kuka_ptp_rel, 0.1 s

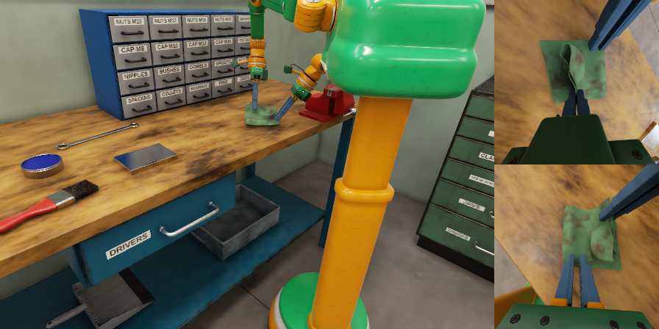R joints 65 -16 -109 79 -123 43 20, 239 220 914, 2 55 -84, 100 -3 0, 8. L joints -67 145 8 86 139 -51 -81, 293 306 930, -33 2 -94, -94 -2 33, 3. Torso joints 900. Camera -830 361 1293, 88 -3 -48, -1 -100 4

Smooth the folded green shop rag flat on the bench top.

R: PTP_REL {A1 -0.47, A2 -0.73, A3 -0.19, A4 -1.07, A5 0.01, A6 -0.21, A7 -0.23}
R: GRIP(9.2)
L: GRIP(0.1)
